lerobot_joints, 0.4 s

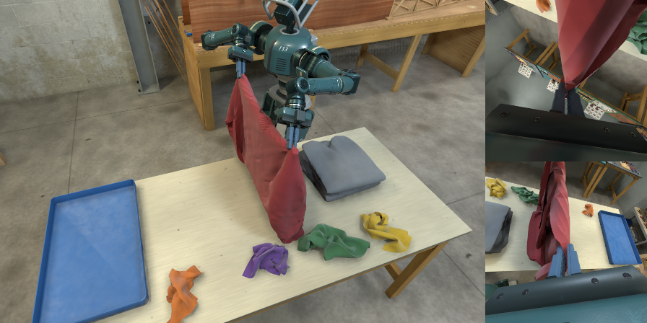R joints 95 10 -64 102 -109 76 2, 442 132 1294, 44 61 -65, 88 -16 45, 6. L joints 123 65 -110 71 -121 70 -100, 585 614 1291, 56 56 -61, -83 43 -37, 6. Torso joints 488. Base. Camera 1155 1104 1938, -43 -57 -70, -80 60 0
{"right_j1.pos": 95.2, "right_j2.pos": 10.3, "right_j3.pos": -63.9, "right_j4.pos": 102.2, "right_j5.pos": -109.4, "right_j6.pos": 76.2, "right_j7.pos": 1.8, "right_grip.pos": 6, "left_j1.pos": 123.5, "left_j2.pos": 64.8, "left_j3.pos": -110.0, "left_j4.pos": 71.0, "left_j5.pos": -120.9, "left_j6.pos": 70.1, "left_j7.pos": -100.1, "left_grip.pos": 6, "t1.pos": 488.0, "forward.pos": 0.0, "left.pos": 0.0, "turn_left.pos": 0.0}

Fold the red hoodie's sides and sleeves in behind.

{"right_j1.pos": 91.0, "right_j2.pos": 12.5, "right_j3.pos": -68.1, "right_j4.pos": 98.1, "right_j5.pos": -111.9, "right_j6.pos": 73.5, "right_j7.pos": -4.2, "right_grip.pos": 6, "left_j1.pos": 115.9, "left_j2.pos": 59.9, "left_j3.pos": -111.9, "left_j4.pos": 65.1, "left_j5.pos": -118.9, "left_j6.pos": 60.0, "left_j7.pos": -94.8, "left_grip.pos": 5, "t1.pos": 489.9, "forward.pos": 0.0, "left.pos": 0.0, "turn_left.pos": 0.0}
